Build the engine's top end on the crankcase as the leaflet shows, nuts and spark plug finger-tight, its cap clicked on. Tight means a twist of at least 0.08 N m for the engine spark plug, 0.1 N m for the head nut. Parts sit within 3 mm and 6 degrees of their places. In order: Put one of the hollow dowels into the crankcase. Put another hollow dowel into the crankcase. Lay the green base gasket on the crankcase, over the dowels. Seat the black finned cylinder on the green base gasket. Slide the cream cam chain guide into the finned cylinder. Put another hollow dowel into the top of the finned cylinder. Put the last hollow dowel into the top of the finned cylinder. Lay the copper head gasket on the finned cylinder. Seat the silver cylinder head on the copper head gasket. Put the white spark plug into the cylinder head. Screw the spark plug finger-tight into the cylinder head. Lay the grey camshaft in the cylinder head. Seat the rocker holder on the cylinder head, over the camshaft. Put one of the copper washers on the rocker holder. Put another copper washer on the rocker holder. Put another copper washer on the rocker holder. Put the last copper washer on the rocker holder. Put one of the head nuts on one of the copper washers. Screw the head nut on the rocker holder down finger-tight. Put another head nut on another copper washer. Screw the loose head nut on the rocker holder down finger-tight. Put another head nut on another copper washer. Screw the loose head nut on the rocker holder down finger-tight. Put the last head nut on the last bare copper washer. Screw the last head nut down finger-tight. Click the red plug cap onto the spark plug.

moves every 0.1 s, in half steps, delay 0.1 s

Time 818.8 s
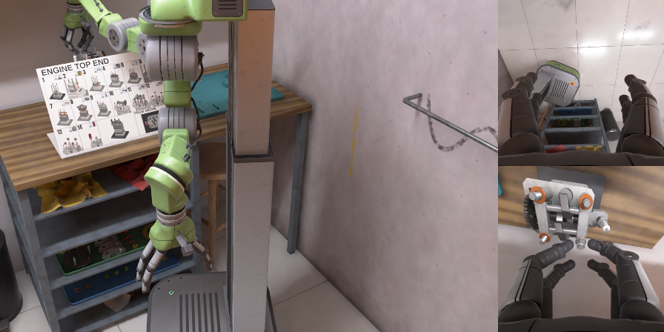C532 R342686742488599512428500430020t518482647i518518647m482518647r482482647e402652685 L464712474500600500412500452126t518574647i518426647m482426647r482574647e460662549

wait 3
Rt500505500i500495500m500495500r500505500
hold
Rt500505500i500495500m500495500r500506500
Rt500505500i500495500m500495500r500506500
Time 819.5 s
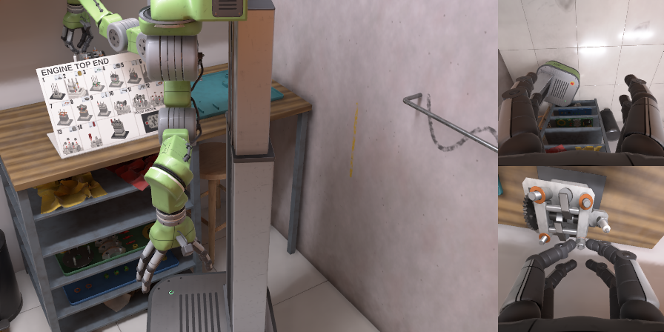C532 R342686742488598512428500430012t518486647i518514647m482514647r482486647e402652685 L464712474500600500412500452126t518574647i518426647m482426647r482574647e460662549

Rt500501500i500495500m500495500r500506500
Ri500500499m500495500r500506500
Ri500500499m500495500r500506500
Rm500495500
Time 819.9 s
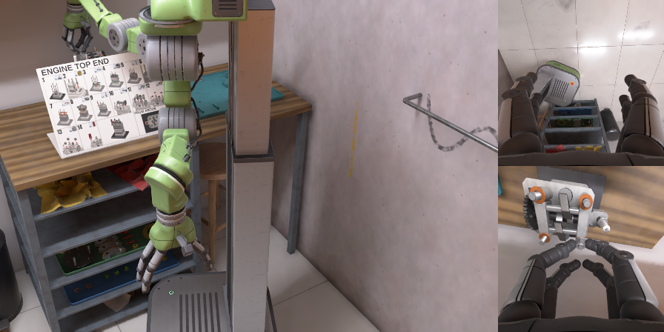C532 R342686742488598512428500430011t518486647i518513647m482509647r482492647e402652685 L464712474500600500412500452126t518574647i518426647m482426647r482574647e460662549

R502498498t500508497i500489496m500492496r500509496
Rt500519491i500473487m500477486r500523485
Rt500528484i500461476m500465474r500536473
Rt500530482i500459473m500463472r500537471
Ri500460473
hold
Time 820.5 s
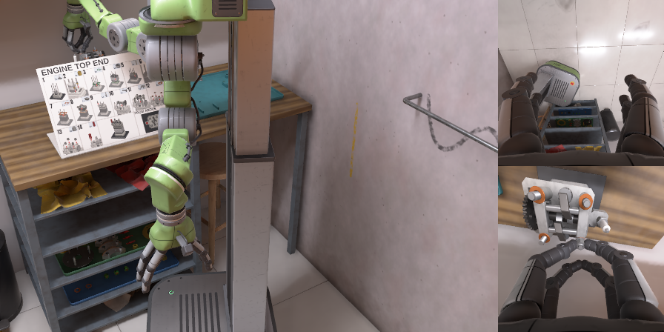C532 R342686742488598512428500430006t518489646i518511646m482505645r482496645e402652685 L464712474500600500412500452126t518574647i518426647m482426647r482574647e459662549

Rt500526484m500466475r500535473
R502498498500504500500
R504498498500512500500
R504498498502518500500
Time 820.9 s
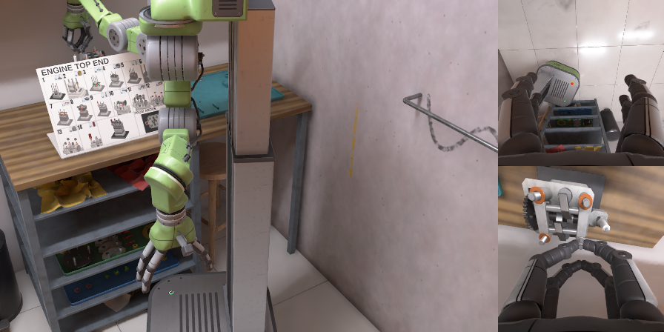C532 R342686742488599512428500431001t518491645i518509645m482504644r482496645e402652685 L464712474500600500412500452126t518574647i518426647m482426647r482574647e459662550

R504498500502518500500
R504500500500518500500
R504500500500520500500
R504500500500520500500
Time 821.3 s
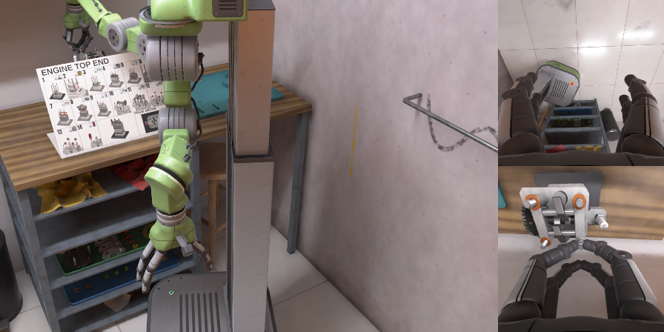C532 R343686742490598514420500441003t518490646i518509645m482504644r482496645e402652684 L464712474500600500412500452126t518574647i518426647m482426647r482574647e459662550

R504500500500520500500
R504500500500516500500
hold
Rt502529482i499462475
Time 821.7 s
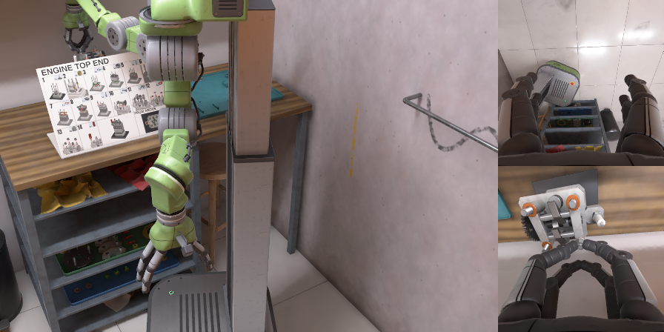C532 R343686743492599515412500452005t517489646i518510645m482504644r482496645e401651684 L464712474500600500412500452126t518574647i518426647m482426647r482574647e460662549

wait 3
Rt501516492i499478489m500480489r500521488
Rt500501500i500499500m500499500r500501500
Rt500499500i500501500m500501500r500499500
Rt500499500i500501500m500501500r500499500
Rt500499499i500501499m500501499r500499499
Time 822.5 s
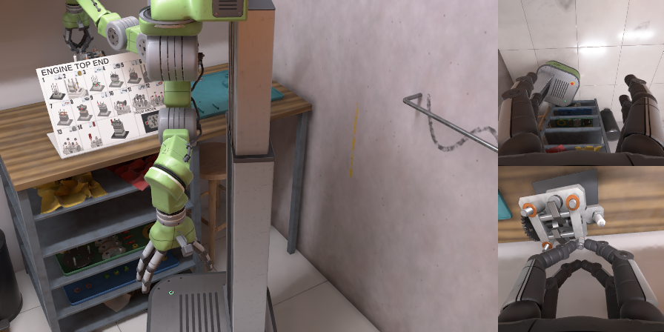C532 R343686743492598515412500452010t516487647i518512647m482506645r482493646e401651684 L464712474500600500412500452126t518574647i518426647m482426647r482574647e459662550

Rt500498499i500501499m500502499r500499499
Rt501495500i500505500m500508501r500491500
Rt502495500i500506500m500509501
Rt502498501i500504501m500508502r500492501
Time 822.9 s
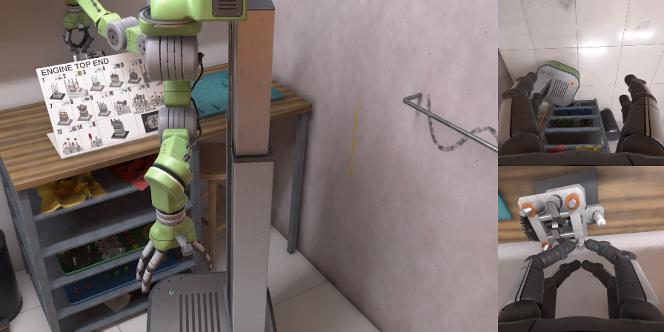C532 R343686743492599515412500453015t516484646i518515646m482509645r482491646e401651684 L464712474500600500412500452126t518574647i518426647m482426647r482574647e459662550

Rt501501500i500501500
R502494498
R502486498i500499500m500501500r500499500
R506482504m500501500
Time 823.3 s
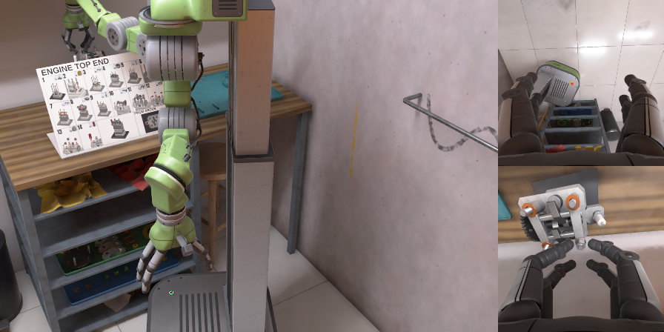C532 R343686743492598515412500453020t518482647i518518646m482516647r482484646e401651684 L464712474500600500412500452126t518574647i518426647m482426647r482574647e459662550

R511484513r500499500
R518488525
R526492536
R529496542
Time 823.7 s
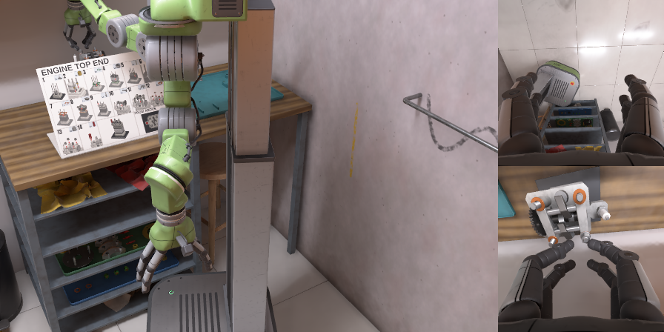C532 R345683746492598515412500453020t518483647i518519647m482517647r482483646e402649686 L464712474500600500412500452126t518574647i518426647m482426647r482574647e459662550

R531498542
R526498536
R518498525
R513496515
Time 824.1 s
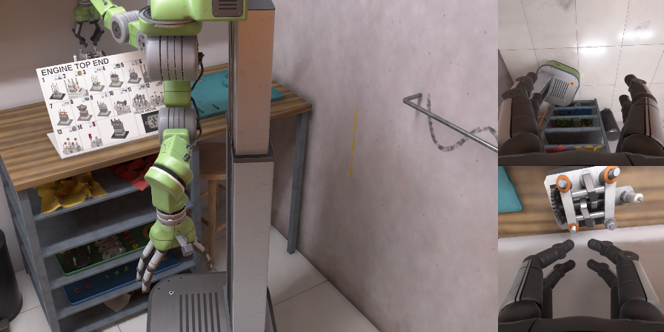C532 R351683755492599515412500453019t518483647i518518647m482517647r482483646e404647691 L464712474500600500412500452126t518574647i518426647m482426647r482574647e459662549

hold
hold
hold
R512500505500506502500t500498500i500501500m500502500r500498500
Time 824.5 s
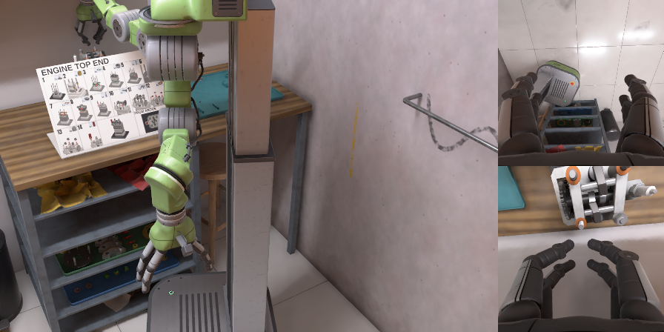C532 R352683757492599515412500453019t518483647i518518647m482517647r482483646e404647692 L464712474500600500412500452126t518574647i518426647m482426647r482574647e460662549

R523502511500514502500
R539504518498520502500r500499500
R551506521498520502500
R565514524500516502500
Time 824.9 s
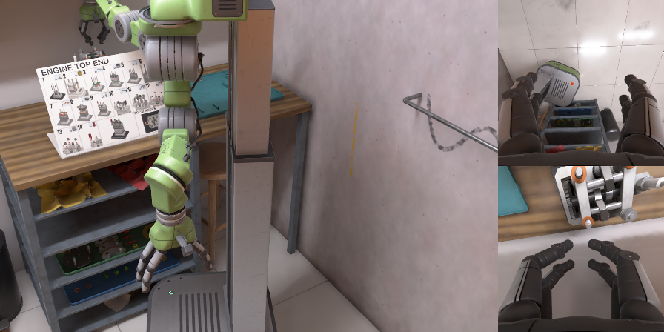C532 R356684759492599515408499460022t518481647i518519647m482519647r482481647e407648693 L464712474500600500412500452126t518574647i518426647m482426647r482574647e459662549

R577520525500512502500
R581522523500508500500
R579520523500506498500
R569516518500506498500
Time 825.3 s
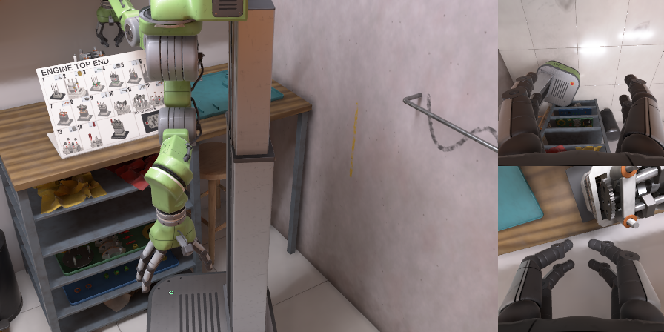C532 R371688765492599515405498469022t518481647i518519647m482519647r482481647e415652693 L464712474500600500412500452126t518574647i518426647m482426647r482574647e459662549

R557512514498506498500
R542508509498506498500
R530506506
R516502503500502498500
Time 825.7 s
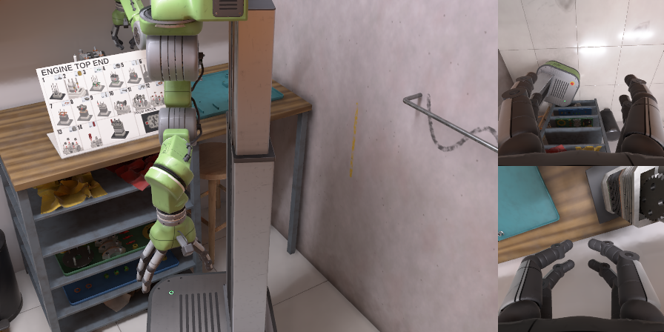C532 R383691768494599515404498473022t518481647i518519647m482519647r482481647e420654694 L464712474500600500412500452126t518574647i518426647m482426647r482574647e460662549

hold
hold
hold
B499500496
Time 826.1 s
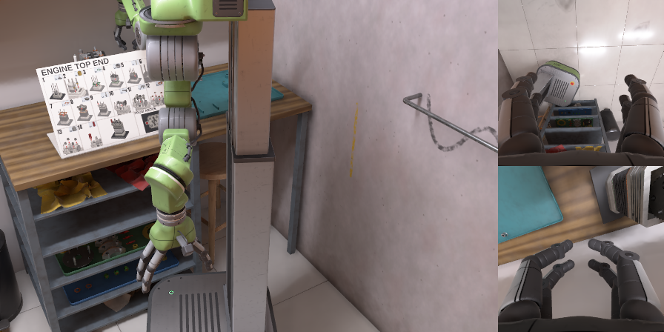C532 R385692769495599515403499474022t518481647i518519647m482519647r482481647e421655694 L464712474500600500412500452126t518574647i518426647m482426647r482574647e459662549

B498500484
B495501467
B493501450
B491502439
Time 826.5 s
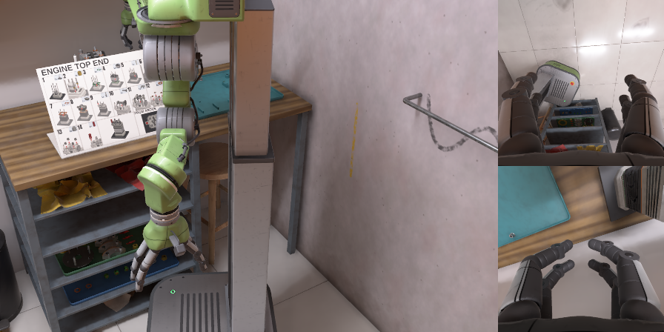C532 R394692773496599515402500479022t518481647i518519647m482519647r482481647e427655697 L459712475500600500410500457126t518574647i518426647m482426647r482574647e458662550

B490502433
B490502433
B492501438
B493501449
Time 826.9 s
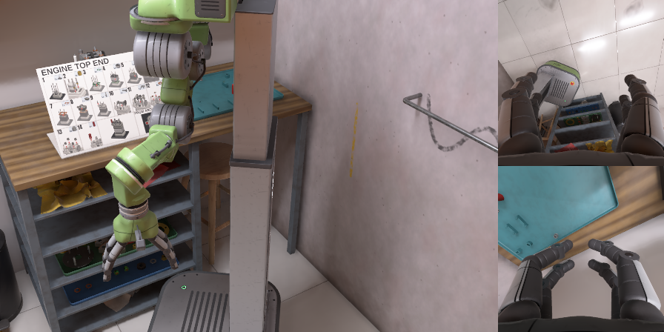C532 R434692784499599515400499498022t518481647i518519647m482519647r482481647e451655703 L442711479500600500403500474126t518574647i518426647m482426647r482574647e455662553

B495501464
B497500482
hold
hold
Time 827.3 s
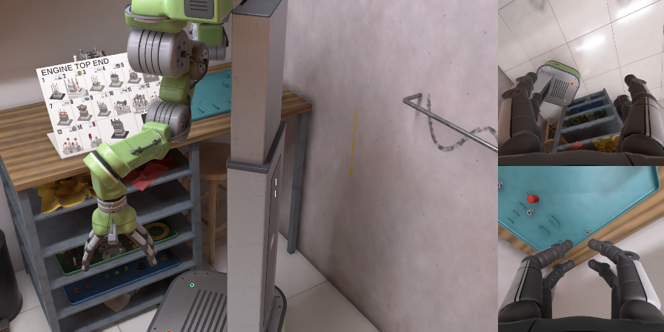C532 R458692787500599516400499509022t518481647i518519647m482519647r482481647e466655705 L431712483500600500401500485126t518574647i518426647m482426647r482574647e453662556

hold
hold
hold
R513504494500502500500
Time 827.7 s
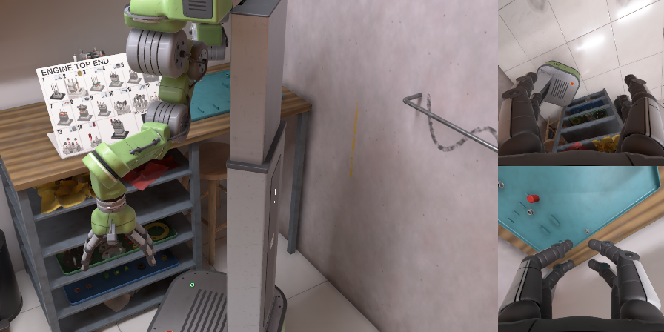C532 R457692788501599516400499509022t518481647i518519647m482519647r482481647e466655705 L431712484500600500401500485126t518574647i518426647m482426647r482574647e453662556

R526512490500506500500
R541520484500508500500
R553526480498510501500
R567536472498514501500
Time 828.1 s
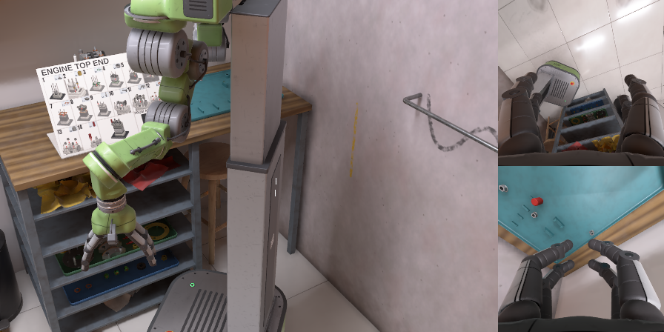C532 R462694786501599515401499512022t518481647i518519647m482519647r482481647e468657703 L431712484500600500401500485126t518574647i518426647m482426647r482574647e453662556

R575544465498516501500
R584552459498518499500
R589556455498520501500
R593556454500520500500
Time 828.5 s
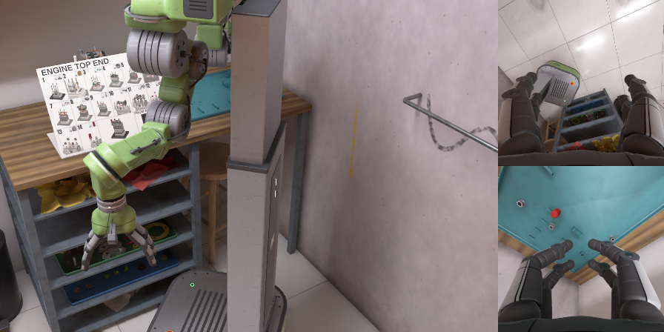C532 R477704779503599514403499523022t518481647i518519647m482519647r482481647e474664697 L431712483500600500401500485126t518574647i518426647m482426647r482574647e453662556

R595554455500520500500
R593550456499520498500
R591546455499520498500
R577542458501518498500
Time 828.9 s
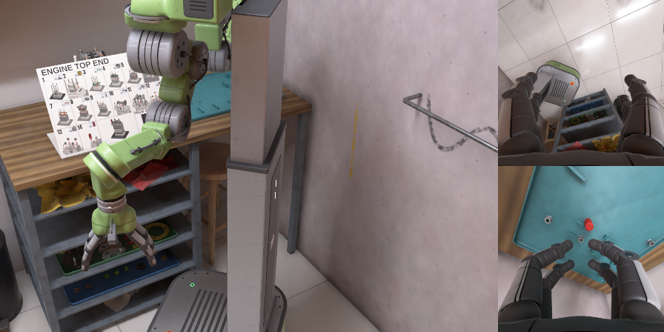C532 R497716770504599513407499537022t518481647i518519647m482519647r482481647e481671688 L431712483500600500401500485126t518574647i518426647m482426647r482574647e453662556

R563540465501516498500
R543538475499512498500
R523538485
R508536493
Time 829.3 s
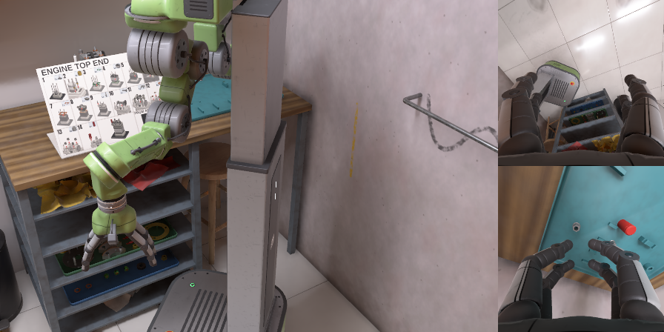C532 R511725763506599512412500548022t518481647i518519647m482519647r482481647e485676683 L431712483500600500401500485126t518574647i518426647m482426647r482574647e453662556

R501530498
R499522498
R499514498
R499506498
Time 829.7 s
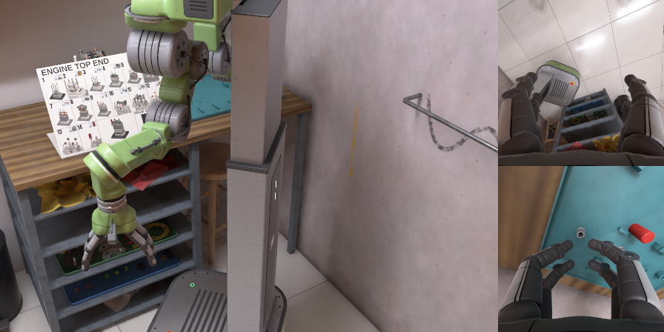C532 R512731762507599512412500548022t518481647i518519647m482519647r482481647e485678682 L431712483500600500401500485126t518574647i518426647m482426647r482574647e453662556

hold
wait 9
R500500500
hold
hold
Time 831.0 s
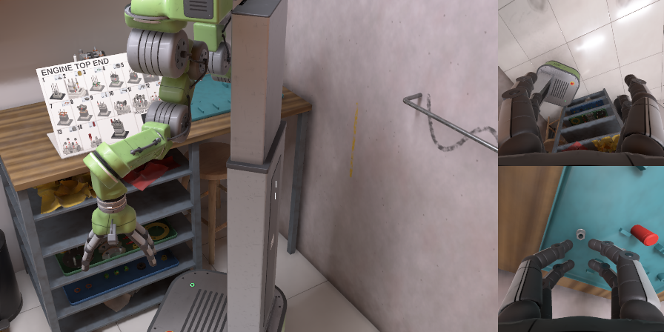C532 R512733763507599512412500548022t518481647i518519647m482519647r482481647e485678682 L431712483500600500401500485126t518574647i518426647m482426647r482574647e453662556

hold
R496508495
R494516493500502500500
R496520493
R499518496
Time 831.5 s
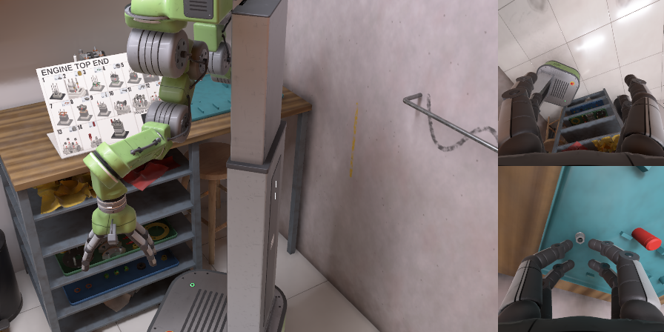C532 R512734762507599512413500549022t518481647i518519647m482519647r482481647e485679681 L431712483500600500401500485126t518574647i518426647m482426647r482574647e453662556

R499514498
R500508500
R499504498
hold
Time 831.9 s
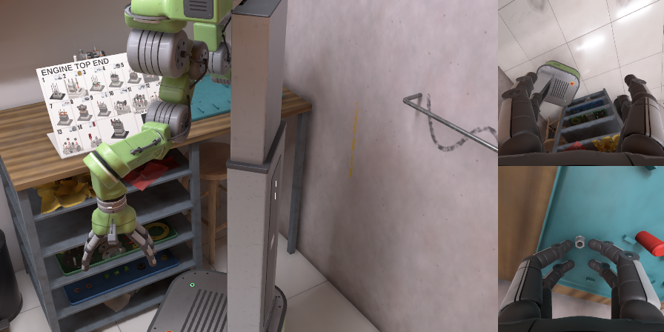C532 R512737762507599512413500549022t518481646i518519646m482519647r482481647e484679681 L431712483500600500401500485126t518574647i518426647m482426647r482574647e453662556

hold
Rt500505500i500496500m500495500r500505500
hold
Ri500495500m500495500r500505500
Rt500505500i500496500m500495500r500505500
Rt500505500i500496500m500495500r500505500
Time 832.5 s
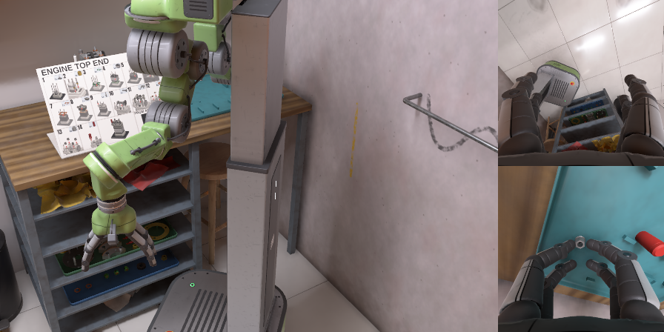C532 R512737762507599512413500549014t518485646i518515646m482515647r482485647e484679681 L431712483500600500401500485126t518574647i518426647m482426647r482574647e453662556

Ri500496500m500495500r500505500
R499500498t500499500i500501500m500495500r500505500
R499494498m500495500r500505500
R499484498m500495500r500505500
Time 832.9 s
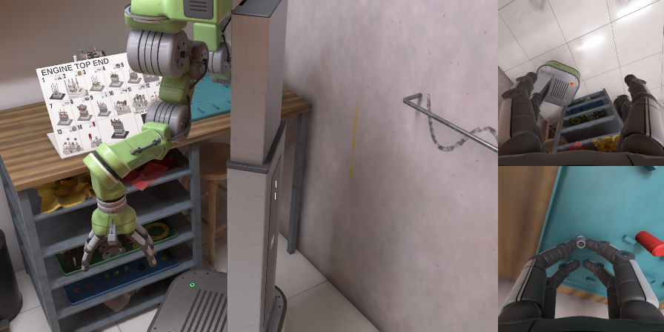C532 R512737762507599512413500549011t518488647i518514647m482510647r482491647e484679681 L431712483500600500401500485126t518574647i518426647m482426647r482574647e453662556

R499476498t500505498i500493498m500496498r500504498e500500500
R499478498t500511496i500486495m500489494r500511494e501502502
Rt500502500i500498500m500497499r500503499
Rt500502501i500498501
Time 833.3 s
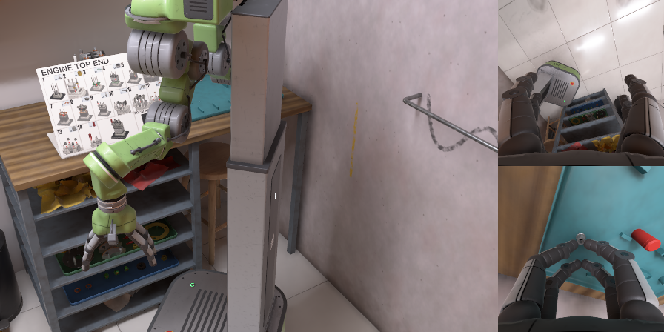C532 R512734762507599512413500549003t518491645i518510645m482506646r482494646e484679681 L431712483500600500401500485126t518574647i518426647m482426647r482574647e453663556

Rt500501502r500502501
Rt500503501i500497501m500497500
Rt500493500i500506500m500508499r500492499
Rt500488500i500511500m500512499r500488499
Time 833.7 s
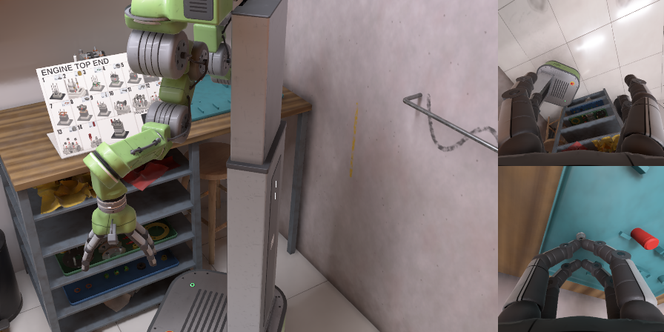C532 R512734762507599512413500549000t518493647i518508646m482507647r482493648e484679681 L431712483500600500401500485126t518574647i518426647m482426647r482574647e453663556

Rr500488499
hold
hold
hold
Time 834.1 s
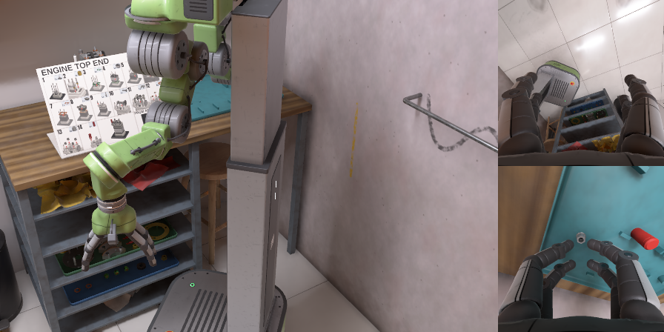C532 R512734762507599512413500549020t518482647i518518646m482518646r482482646e484679681 L431712483500600500401500485126t518574647i518426647m482426647r482574647e453663556

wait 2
R500496500
R500492500
R499490498
hold
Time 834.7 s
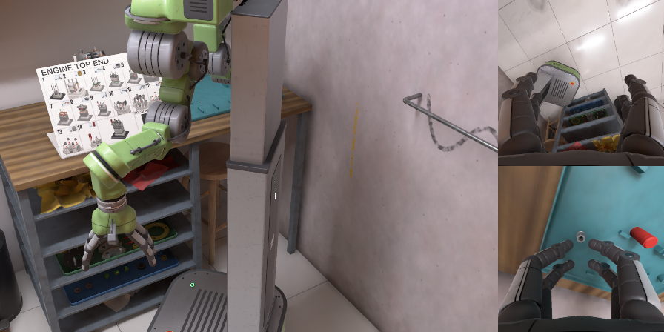C532 R512733762507599512413500549022t518481647i518519646m482519646r482481646e485679681 L431712483500600500401500485126t518574647i518426647m482426647r482574647e453663556

hold
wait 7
R499508498e499490498
R498518501e499492498
R498522501e499500498
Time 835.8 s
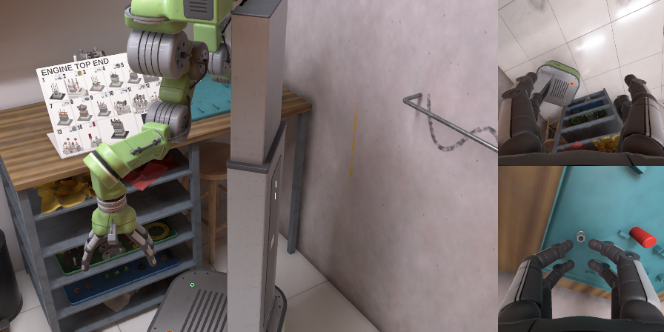C532 R512733762507599512413500549022t518481647i518519646m482519646r482481646e484678681 L431712483500600500401500485126t518574647i518426647m482426647r482574647e453662556

R499522498e499508498
R499514498e499508498 Le500498500
R499508498
R499504498
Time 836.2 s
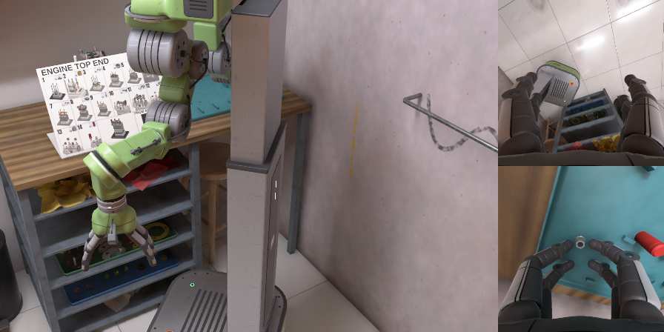C532 R511737762507599512413500549022t518481647i518519646m482519646r482481646e484679681 L431712483500600500401500485126t518574647i518426647m482426647r482574647e453662556

hold
hold
Rt500505500i500496500m500496500r500505500
hold
Rm500496500
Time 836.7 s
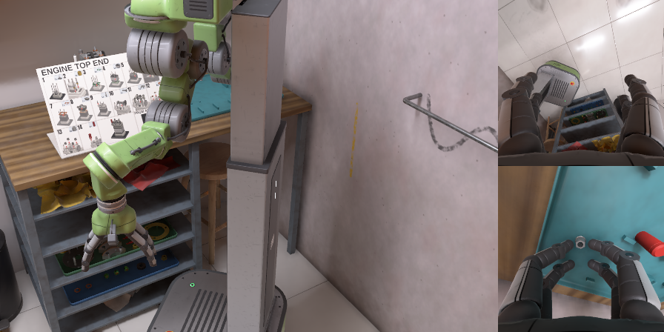C532 R512737762507599512413500549019t518483647i518518646m482517646r482483646e484679681 L431712483500600500401500485126t518574647i518426647m482426647r482574647e453662556

Rt500505500i500496500m500495500r500505500
Ri500496500r500505500
Rt500505500i500496500m500495500r500505500
R498500499t500499500i500501500m500495500r500505500
